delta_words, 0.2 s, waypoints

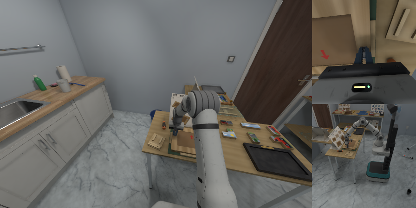R 160 687 587, 0 100 0, -98 0 21, 8. Base. Camera 1531, 0 55 83, 100 0 0

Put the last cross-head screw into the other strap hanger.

R down 1 near 1 tipaway 0 close 3 B500500500
